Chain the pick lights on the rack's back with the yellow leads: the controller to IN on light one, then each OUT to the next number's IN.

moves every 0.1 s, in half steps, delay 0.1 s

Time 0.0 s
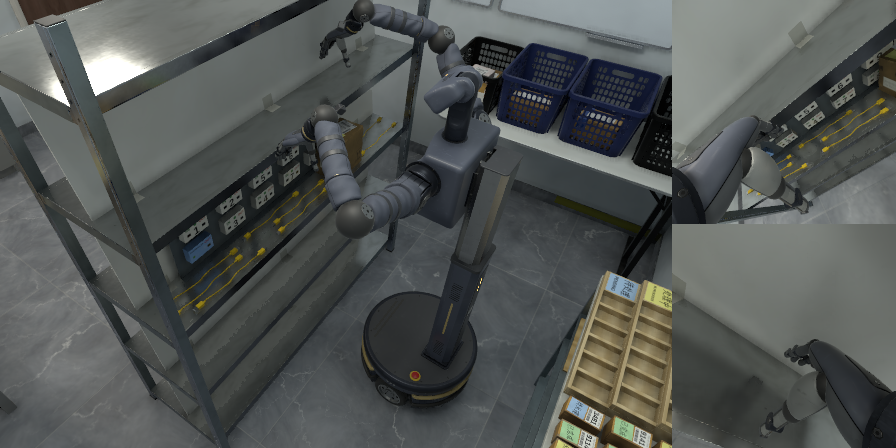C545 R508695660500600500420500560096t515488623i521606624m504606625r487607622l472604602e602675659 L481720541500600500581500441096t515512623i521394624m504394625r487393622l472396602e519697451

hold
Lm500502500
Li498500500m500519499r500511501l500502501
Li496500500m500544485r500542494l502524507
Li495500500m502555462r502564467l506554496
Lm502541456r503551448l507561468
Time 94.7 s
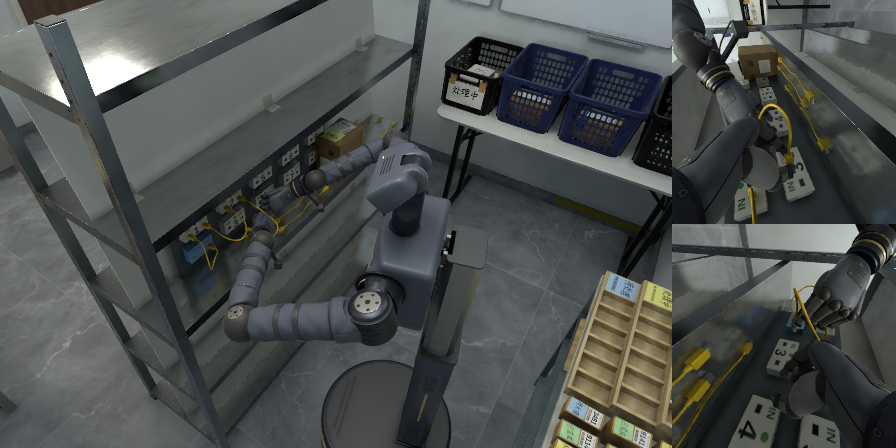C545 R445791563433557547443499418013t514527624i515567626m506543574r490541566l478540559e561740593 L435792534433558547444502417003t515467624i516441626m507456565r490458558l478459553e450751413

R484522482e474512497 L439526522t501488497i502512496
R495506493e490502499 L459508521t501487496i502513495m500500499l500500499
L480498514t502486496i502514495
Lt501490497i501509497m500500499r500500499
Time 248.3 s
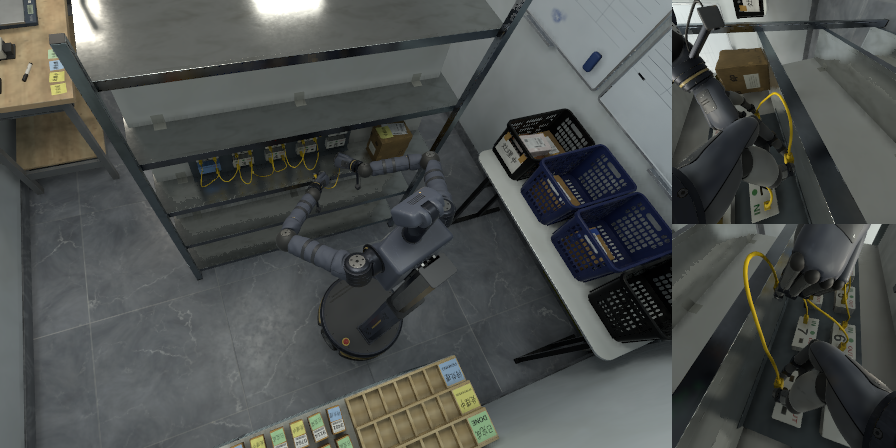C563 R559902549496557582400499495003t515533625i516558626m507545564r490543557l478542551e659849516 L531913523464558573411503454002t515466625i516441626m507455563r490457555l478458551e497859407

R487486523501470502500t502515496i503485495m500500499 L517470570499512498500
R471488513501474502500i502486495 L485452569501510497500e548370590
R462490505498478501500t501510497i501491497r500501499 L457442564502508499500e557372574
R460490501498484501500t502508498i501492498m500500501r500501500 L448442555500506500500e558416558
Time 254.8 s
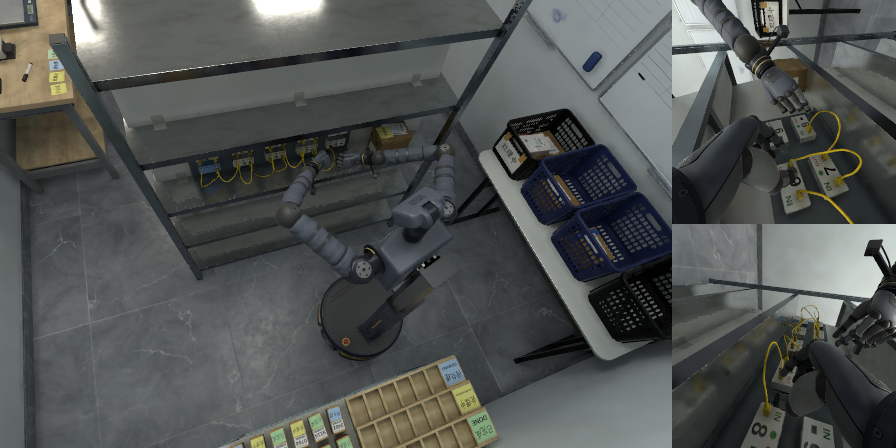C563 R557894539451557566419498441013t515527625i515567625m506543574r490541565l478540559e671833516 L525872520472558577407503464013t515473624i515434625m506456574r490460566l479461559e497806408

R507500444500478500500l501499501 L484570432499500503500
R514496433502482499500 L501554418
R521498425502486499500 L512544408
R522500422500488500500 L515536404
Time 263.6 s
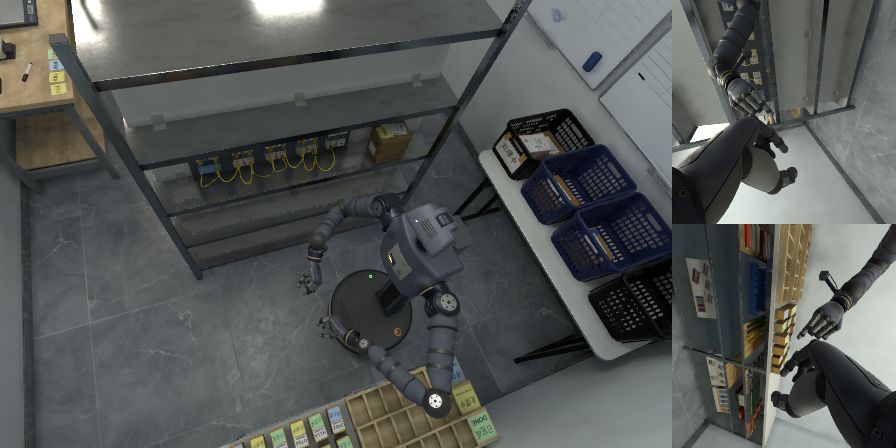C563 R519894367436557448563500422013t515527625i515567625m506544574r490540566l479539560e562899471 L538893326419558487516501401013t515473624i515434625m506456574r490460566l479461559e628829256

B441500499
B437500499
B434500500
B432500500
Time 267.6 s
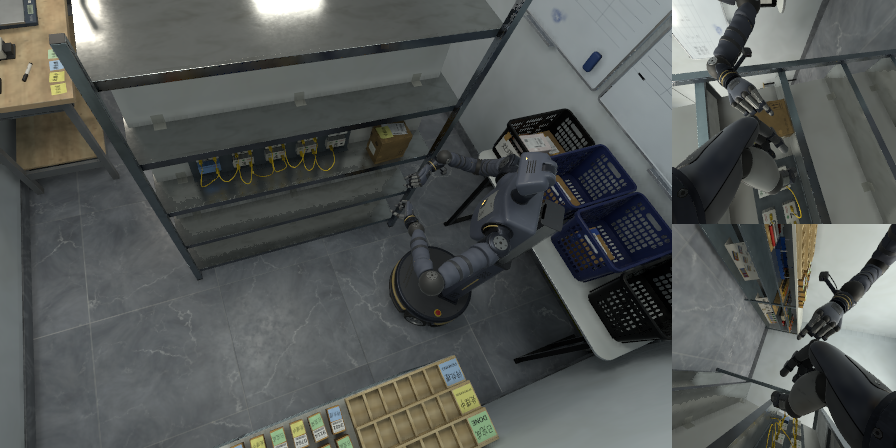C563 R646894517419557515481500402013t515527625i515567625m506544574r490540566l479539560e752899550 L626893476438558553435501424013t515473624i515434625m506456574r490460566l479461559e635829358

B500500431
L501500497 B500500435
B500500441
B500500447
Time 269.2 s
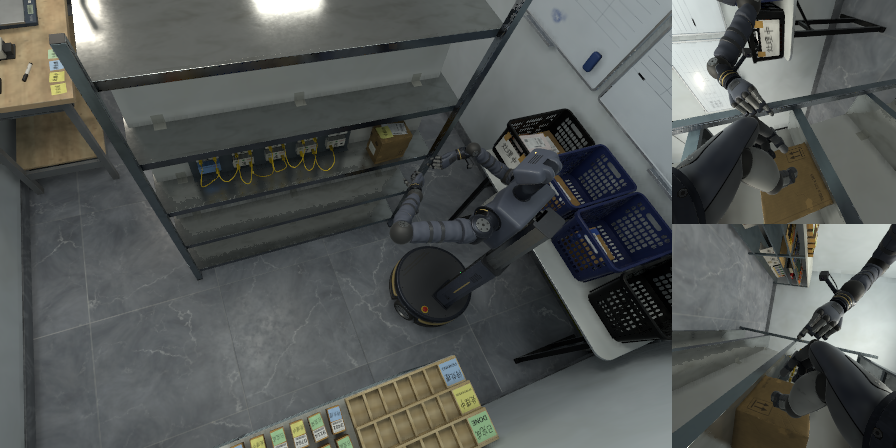C563 R681894549431557545445499417013t515527625i515567625m506544574r490540566l479539560e795899538 L647893518463558573411501454013t515473624i515434625m506456574r490460566l479461559e610829409

R531518506479522500500
R539522509475526500500
R539522509474526502500
R539522509476526502500
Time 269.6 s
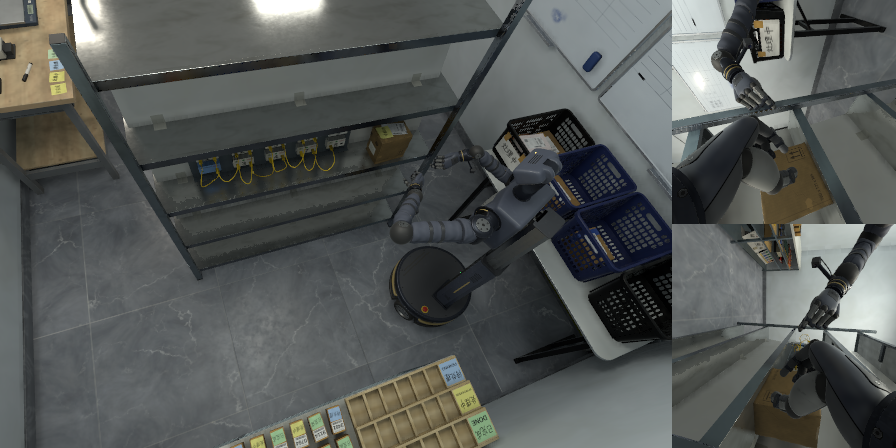C563 R688898551438564546433487427014t515526625i515567625m506544574r490540566l479539560e800900533 L647893518463558573411501454013t515473624i515434625m506456574r490460566l479461559e610829409

R537522510476526502500
R538524512475528500500e526510447
R540524511475528500500e523510445
R540524511476526502500e522508448
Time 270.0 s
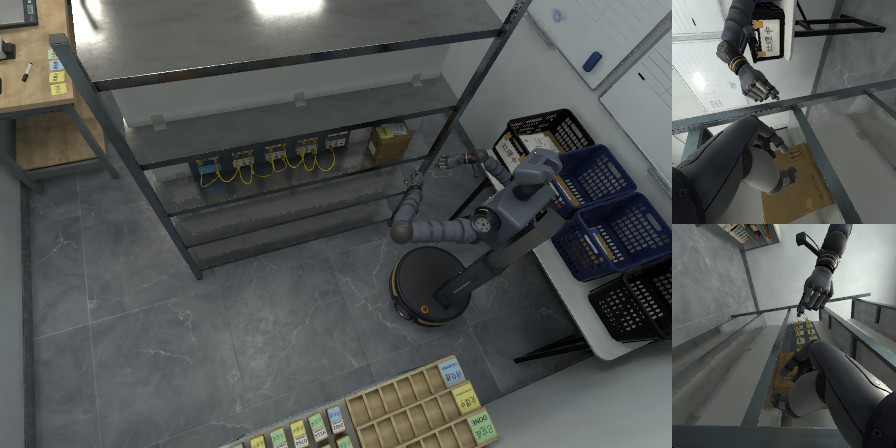C563 R697903553447573544420474446014t515526625i515567625m506544574r490540566l479539560e808902522 L647893518463558573411501454013t515473624i515434625m506456574r490460566l479461559e610829409

R538522512476526502500
R539514518473526501500
R537504528473528501500
R537496535475528500500
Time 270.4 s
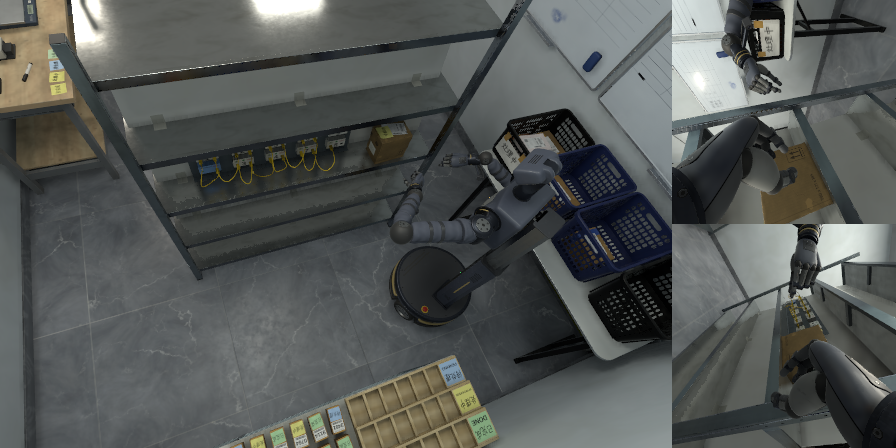C563 R706907556455580538412465469014t515526625i515567625m506544574r490540566l479539560e812903512 L647893518463558573411501454013t515473624i515434625m506456574r490460566l479461559e610829409

R537488539475526500500
R536484542476526502500
R536486542476526502500e493504499
R538486541475526500500e492504502
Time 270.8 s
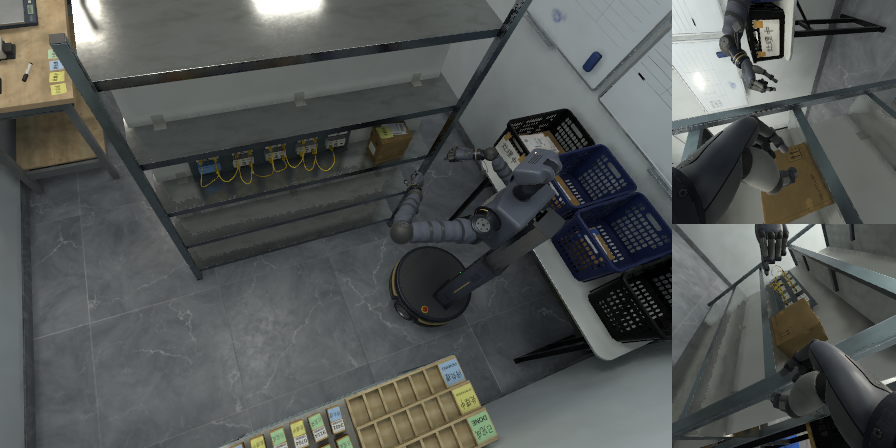C563 R715905566462588530408461498014t515526625i515567625m506544574r490540566l479539560e812903511 L647893518463558573411501454013t515473624i515434625m506456574r490460566l479461559e610829409

R538486541475528500500
R538484541475528500500
R536484542475526500500
R532486544475526500500
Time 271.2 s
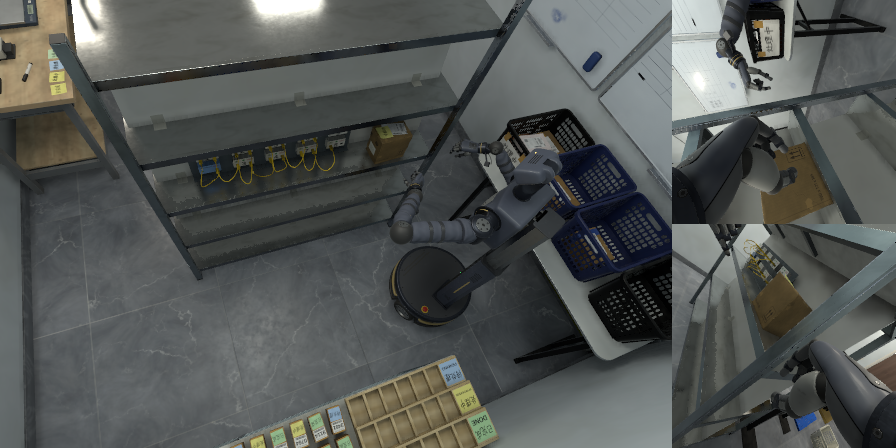C563 R722902573466592521410462522014t515526625i515567625m506544574r490540566l479539560e812903512 L647893518463558573411501454013t515473624i515434625m506456574r490460566l479461559e610829409

R525490548476526502500
R506494558476526502500
R486498567475526500500
R475500572475526500500e443500560
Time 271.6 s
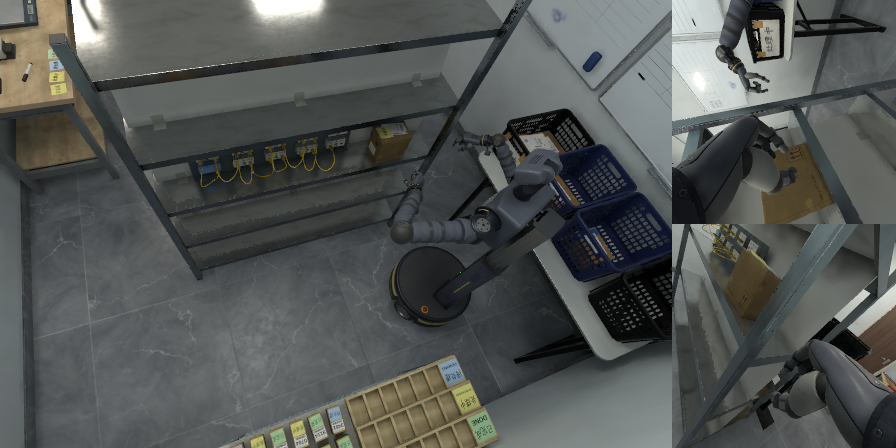C563 R725900587469595507418470549014t515526625i515567625m506544574r490540566l479539560e806903523 L647893518463557573411501454013t515473624i515434625m506456574r490460566l479461559e610829409

R473502573475528500500
R475502572476528502500
R477502571476526502500
R479502570476526502500
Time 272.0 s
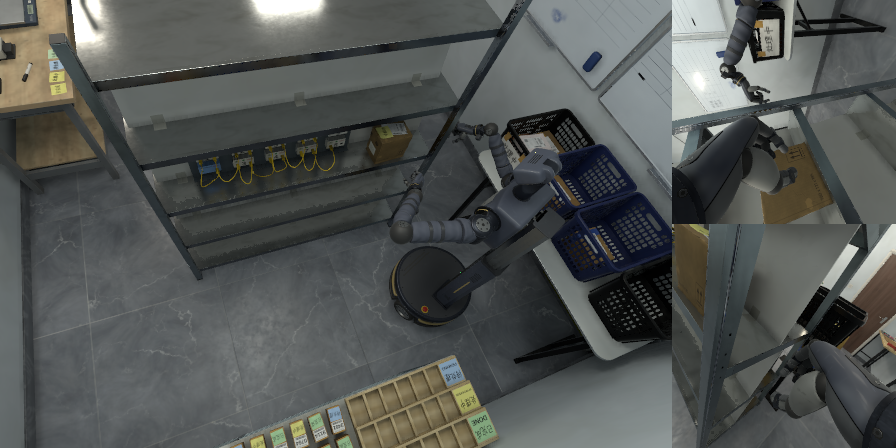C563 R720901601469595496429479567014t515526625i515567625m506544574r490540566l479539560e796902532 L647893518463558573411501454013t515473624i515434625m506456574r490460566l479461559e610829409

R478500569475528500500
R478498569475528500500
R478498569478526501500
R477500571478526501500
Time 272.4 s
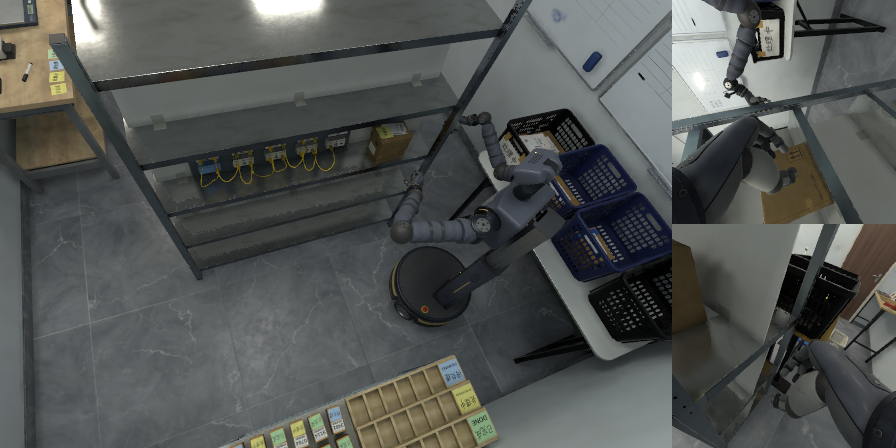C563 R714901616466593484445494583014t515526625i515567625m506544574r490540566l479539560e785897544 L647893518463558573411501454013t515473624i515434625m506456574r490460566l479461559e610829409

R478502573476528502500
R479502572476528502500
R481502567478524501500
R489502540488516499500
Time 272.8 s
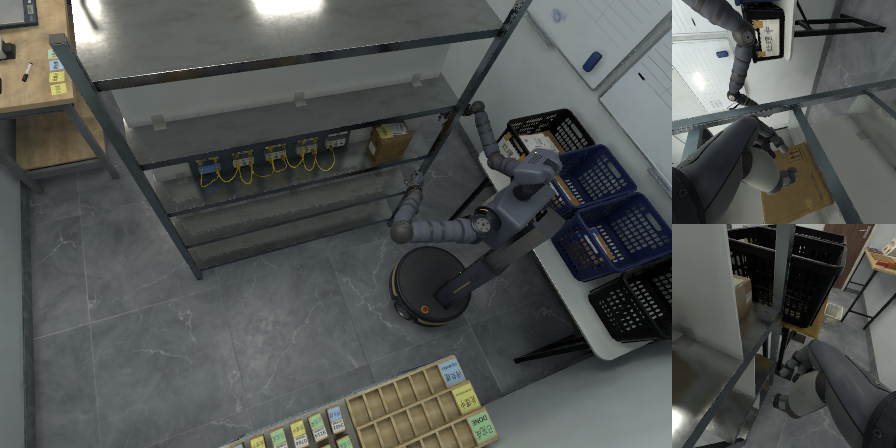C563 R709901631461588473462511592014t515526625i515567625m506544574r490540566l479539560e773888555 L647893518463558573411501454013t515473624i515434625m506456574r490460566l479461559e610829409

R498500513497506499500
hold
hold
hold
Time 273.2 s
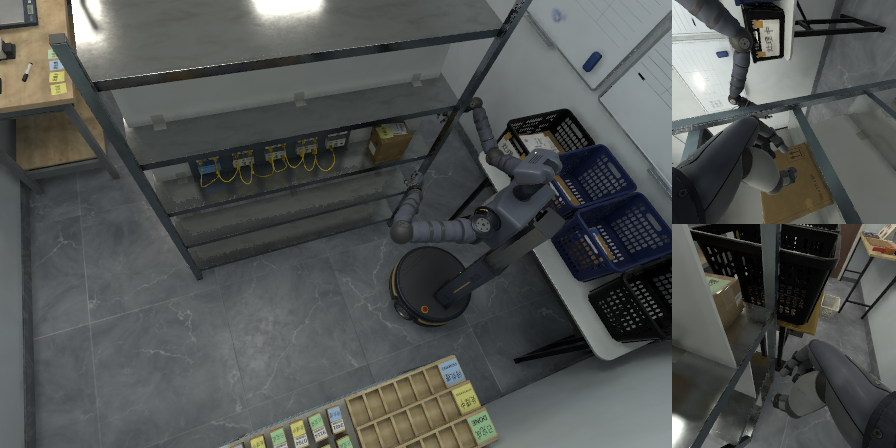C563 R708901634460587472466515593014t515526625i515567625m506544574r490540566l479539560e769884558 L647893518463558573411501454013t515473624i515434625m506456574r490460566l479461559e610829409

hold
R498502501
R499502503
hold
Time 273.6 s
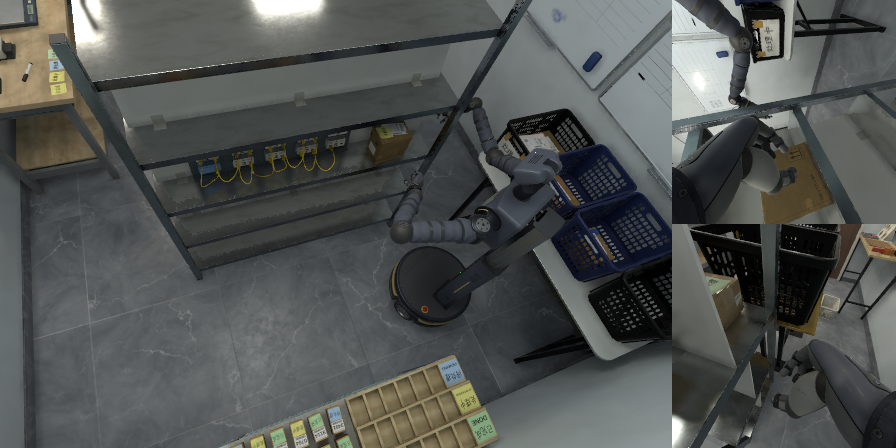C563 R708901635460587472466515593014t515526625i515567625m506544574r490540566l479539560e769884558 L647893518463558573411501454013t515473624i515434625m506456574r490460566l479461559e610829409

hold
B501500499
B509500500
B523500500
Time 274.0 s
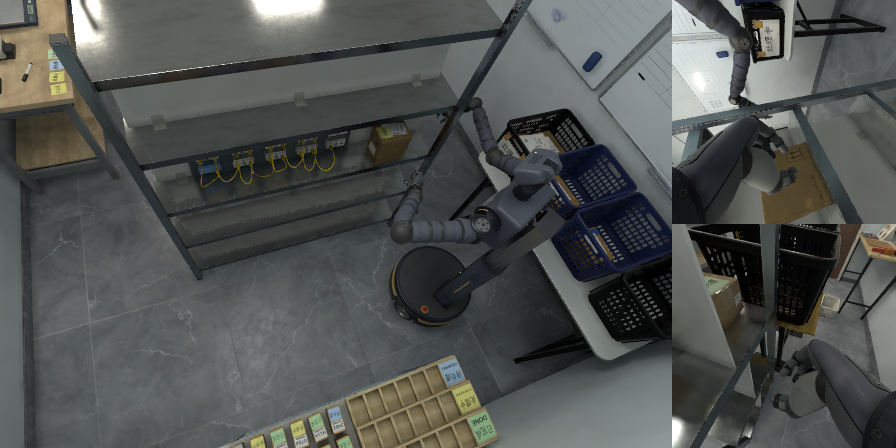C563 R708901635460587472466514593014t515526625i515567625m506544574r490540566l479539560e768884559 L647893519463557573411501454013t515473624i515434625m506456574r490460566l479461559e609829410

B538500500
B548500500
B553500500
B552500500
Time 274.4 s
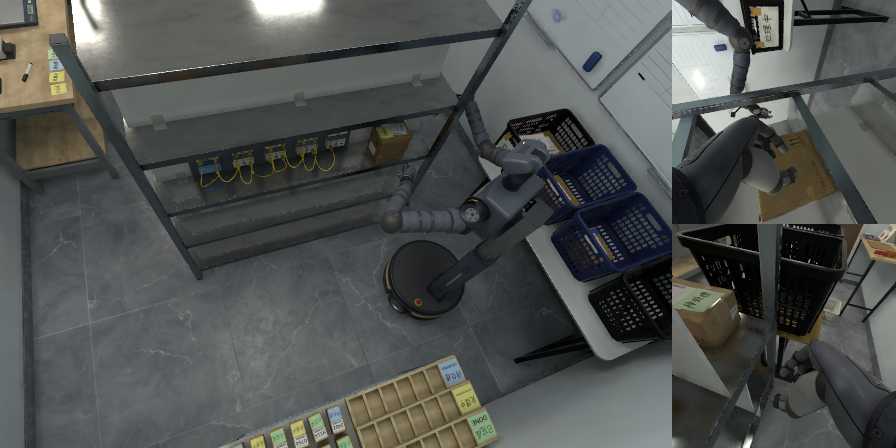C563 R694902651461587472466515593014t515526625i515567625m506544574r490540566l479539560e755884574 L633893534463558573411501454013t515473624i515434625m506456574r490460566l479461559e596829425

B546500500
B534500501
B517500500
hold
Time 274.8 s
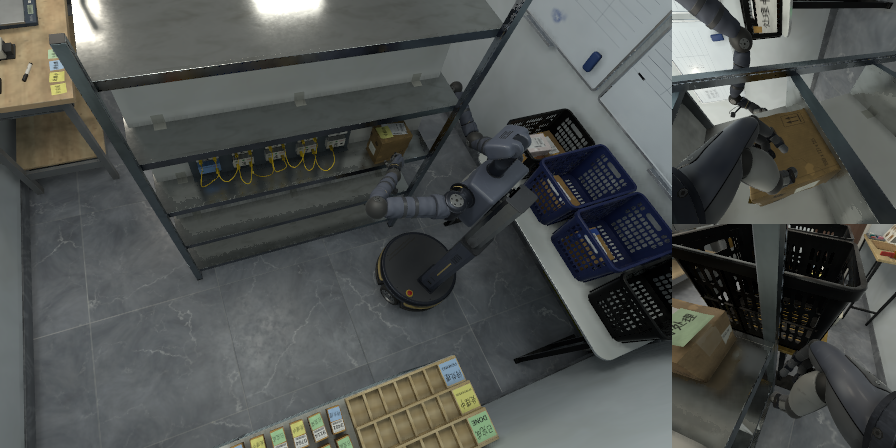C563 R683902662461587472466515593014t515526625i515567625m506544574r490540566l479539560e745884584 L622894545463558573411501454013t515473624i515434625m506456574r490460566l479461559e586829435

hold
hold
hold
hold
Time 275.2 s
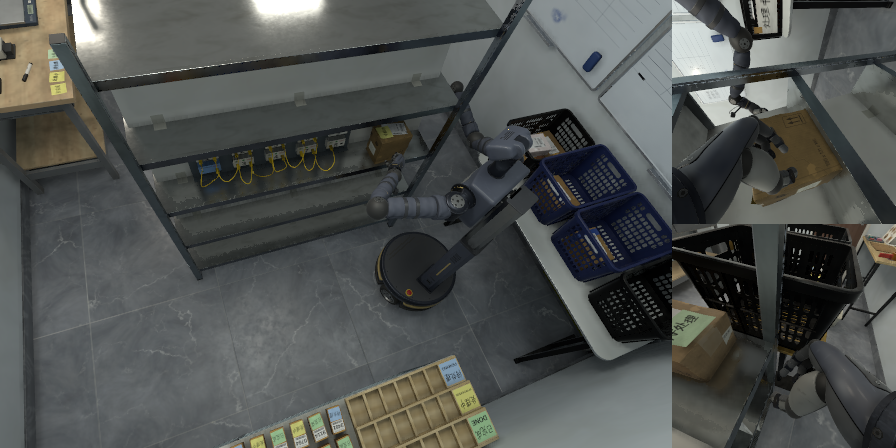C563 R685901661460587472466514593014t515526625i515567625m506544574r490540566l479539560e745884585 L623893544463557573411501454013t515473624i515434625m506456574r490460566l479461559e586829436

hold
hold
R504492498499500503500
R502468504495496512500
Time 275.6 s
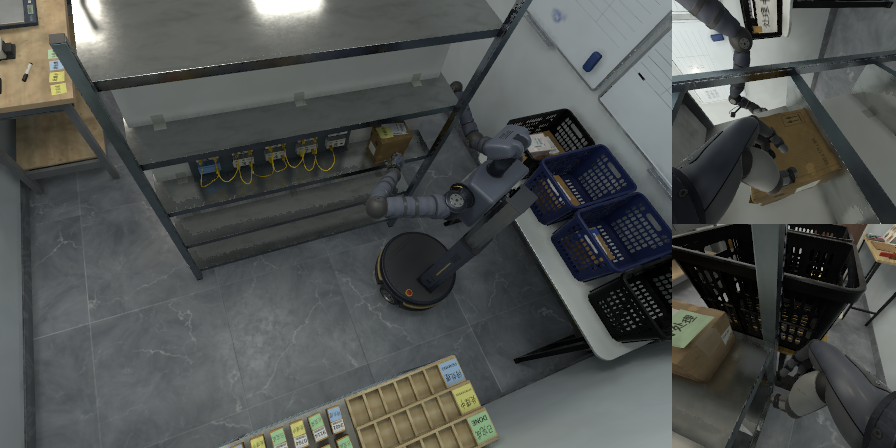C563 R684901661460587472466515593014t515526625i515567625m506544574r490540566l479539560e745884585 L623893545463558573411501454013t515473624i515434625m506456574r490460566l479461559e586829436

R501442511489494522500
R502432512486492525500
R503430510486492525500
R503430510486492525500
